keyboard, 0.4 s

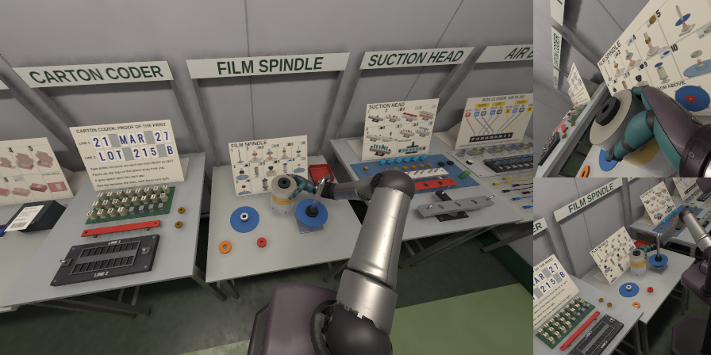R 89 673 540, -93 13 -33, -34 0 94, 96, tips 12 -15 121, 19 112 121, 2 112 123, -14 111 119, -30 105 102. Base. Head 13 48. Camera 826, 0 75 67, 100 0 0

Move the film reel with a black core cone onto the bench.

> f9 little -1 0 1
